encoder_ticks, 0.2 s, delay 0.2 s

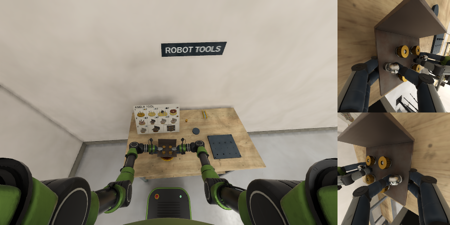R joints 2 4 57 81 -85 56, 445 -36 70, 8 64 -77, 5 -77 -64, 8, tips 0 -8 140, 12 20 147, -12 13 145. L joints 6 2 60 80 -86 55, 447 62 72, 13 -63 -77, -2 -77 63, 4, tips 0 5 139, 12 -18 147, -12 -12 144. Torso joints 844. Base. Head 0 52. Camera 113 0 1023, 62 0 -79, 0 -100 0
2070,2095,2701,2967,1076,2690,8,0,-8,140,12,20,147,-12,13,145,2120,2075,2728,2961,1065,2679,4,0,5,139,12,-18,147,-12,-12,144,844,0,0,2048,2049,2635

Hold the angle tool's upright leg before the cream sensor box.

2054,2063,2779,2924,1100,2697,9,0,-19,145,12,17,146,-12,17,146,2106,2039,2812,2918,1084,2690,9,0,19,146,12,-16,147,-12,-17,146,845,0,0,2048,2048,2635
